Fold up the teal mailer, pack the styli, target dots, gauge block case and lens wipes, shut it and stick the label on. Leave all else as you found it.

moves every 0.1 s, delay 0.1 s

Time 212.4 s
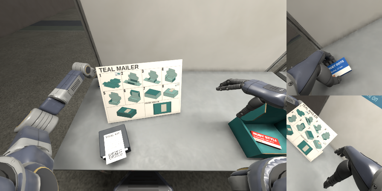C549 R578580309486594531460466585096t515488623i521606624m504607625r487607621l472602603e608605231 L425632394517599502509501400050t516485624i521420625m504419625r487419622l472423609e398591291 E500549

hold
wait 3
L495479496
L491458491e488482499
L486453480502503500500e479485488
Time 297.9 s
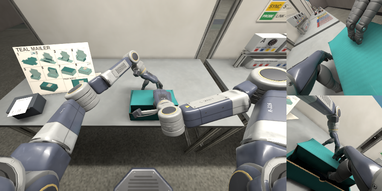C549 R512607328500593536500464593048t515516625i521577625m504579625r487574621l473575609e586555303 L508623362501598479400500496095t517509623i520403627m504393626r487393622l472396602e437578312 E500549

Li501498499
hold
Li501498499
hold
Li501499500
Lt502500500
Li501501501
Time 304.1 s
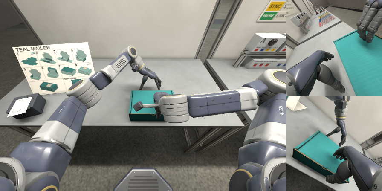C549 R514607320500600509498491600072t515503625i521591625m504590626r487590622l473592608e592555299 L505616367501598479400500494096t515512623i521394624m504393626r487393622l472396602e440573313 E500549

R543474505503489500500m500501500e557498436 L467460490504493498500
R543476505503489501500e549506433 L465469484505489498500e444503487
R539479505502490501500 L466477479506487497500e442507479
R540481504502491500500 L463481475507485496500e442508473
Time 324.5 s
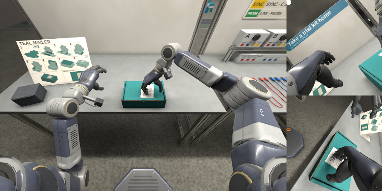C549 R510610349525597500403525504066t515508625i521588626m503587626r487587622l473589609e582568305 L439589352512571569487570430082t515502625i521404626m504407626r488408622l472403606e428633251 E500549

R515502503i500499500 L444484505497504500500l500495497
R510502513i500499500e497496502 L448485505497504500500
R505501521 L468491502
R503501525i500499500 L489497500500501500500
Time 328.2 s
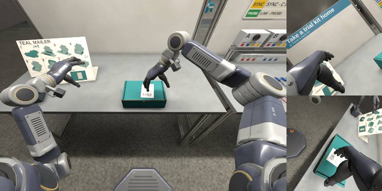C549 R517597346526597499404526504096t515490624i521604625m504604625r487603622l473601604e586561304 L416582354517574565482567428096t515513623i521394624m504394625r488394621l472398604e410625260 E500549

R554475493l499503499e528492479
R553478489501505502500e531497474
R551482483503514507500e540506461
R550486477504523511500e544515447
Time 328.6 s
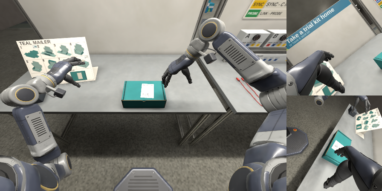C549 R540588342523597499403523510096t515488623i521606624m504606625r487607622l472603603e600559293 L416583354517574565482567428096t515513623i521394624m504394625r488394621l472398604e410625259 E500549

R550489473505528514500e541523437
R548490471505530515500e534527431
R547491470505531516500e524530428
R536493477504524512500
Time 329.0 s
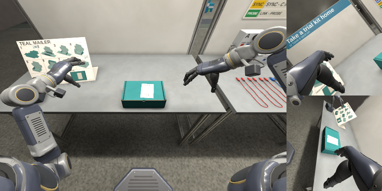C549 R561583331501600502414500551096t515488623i521606624m504606625r487607622l472603603e617568266 L415583355517574565482567428096t515513623i521394624m504394625r488394621l472398604e410625260 E500549

R517496489502512505500
hold
hold
hold
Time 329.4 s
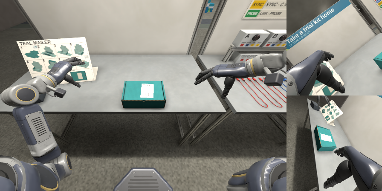C549 R567581327494600506424491565096t515488623i521606624m504606625r487607622l472603603e620575251 L415583355517574565482567428096t515513623i521394624m504394625r488394621l472398604e410625260 E500549

hold
hold
hold
hold
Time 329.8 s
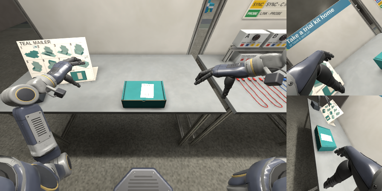C549 R567581327494600506424492565096t515488623i521606624m504606625r487607622l472603603e620574251 L415583355517574565482567428096t515513623i521394624m504394625r488394621l472398604e410625260 E500549

hold
hold
hold
hold
hold
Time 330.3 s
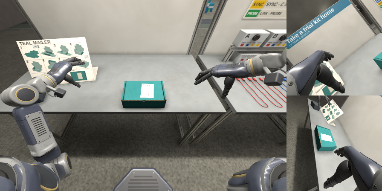C549 R567582327494600506424492565096t515488623i521606624m504606625r487607622l472603603e620574251 L415583355517574565482567428096t515513623i521394624m504394625r488394621l472398604e410625260 E500549

hold
hold
hold
hold
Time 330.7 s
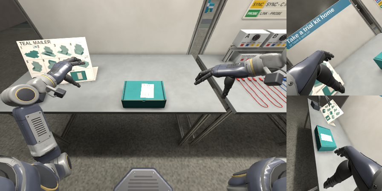C549 R567582327494600506424492565096t515488623i521606624m504606625r487607622l472603603e620574251 L415583355517574565482567428096t515513623i521394624m504394625r488394621l472398604e410625260 E500549

done
